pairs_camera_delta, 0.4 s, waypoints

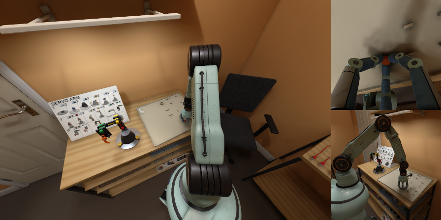R 165 90 906, 1 67 75, 93 27 -25, 13, tips 0 -14 146, 13 7 146, -13 8 146. Base. Head -48 48. Camera 1553, 0 -67 -74

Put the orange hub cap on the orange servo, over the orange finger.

position x=+0 y=-13 z=-16 grip=-13 thumb thumb_x=+0 thumb_y=+6 thumb_z=-3 index index_x=-9 index_y=-5 index_z=-5 middle middle_x=+8 middle_y=-4 middle_z=-4 | base forward=+0 left=+0 turn_left=+0.0
